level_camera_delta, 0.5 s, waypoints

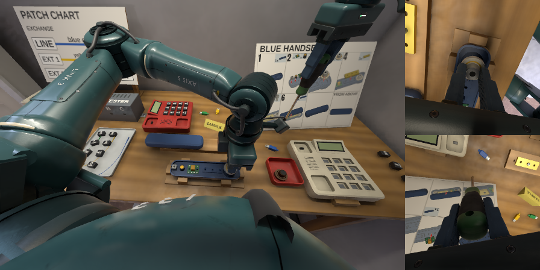R 273 142 340, 0 100 1, -93 0 -37, 32. L 79 327 188, 0 100 1, -6 1 -100, 19. Base. Head 21 48. Camera 393, 0 74 67, 100 0 0

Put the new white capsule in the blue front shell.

R500500500500500500469 L500513501500500500497 B500500500
